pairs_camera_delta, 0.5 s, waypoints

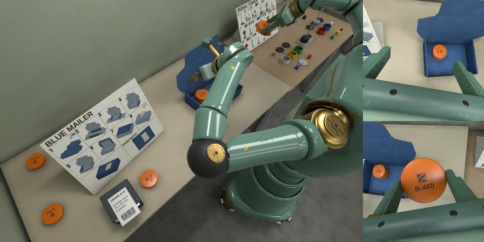R 394 -438 924, -57 16 81, 49 -73 48, 75. L 82 -176 747, -33 -4 94, 86 -42 28, 110. Base. Camera 868, 1 -55 -83

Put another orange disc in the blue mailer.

R: position x=+0 y=+0 z=+0 grip=-14 | L: position x=+0 y=+0 z=+0 | base forward=-14 left=+115 turn_left=-7.7
